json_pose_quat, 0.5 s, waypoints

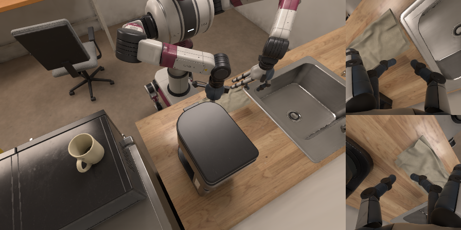R 541 -93 1032, 1 -1 -100, -76 64 -1, 31, tips 0 -26 145, 23 103 129, 0 23 146, -23 102 129. L 564 140 1031, 0 0 -100, 65 76 0, 31, tips 0 25 145, 23 -98 133, 0 -24 146, -23 -103 129. Camera 886 -437 1723, -47 20 -86, 46 88 -5
{"right": {"position": [0.541, -0.093, 1.032], "rotation": [0.001, -0.421, 0.907, -0.004], "gripper": 0.031, "thumb": [0.000, -0.026, 0.145], "index": [0.023, 0.103, 0.129], "middle": [0.000, 0.023, 0.146], "ring": [-0.023, 0.102, 0.129]}, "left": {"position": [0.564, 0.140, 1.031], "rotation": [0.001, -0.346, -0.938, 0.002], "gripper": 0.031, "thumb": [0.000, 0.025, 0.145], "index": [0.023, -0.098, 0.133], "middle": [0.000, -0.024, 0.146], "ring": [-0.023, -0.103, 0.129]}}

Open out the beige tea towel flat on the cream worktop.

{"right": {"position": [0.547, -0.096, 0.983], "rotation": [0.003, -0.292, 0.956, -0.003], "gripper": 0.032, "index": [0.023, 0.102, 0.130], "middle": [0.000, 0.024, 0.146]}, "left": {"position": [0.572, 0.140, 0.982], "rotation": [0.000, -0.102, -0.995, 0.006], "gripper": 0.032, "index": [0.023, -0.102, 0.129]}}
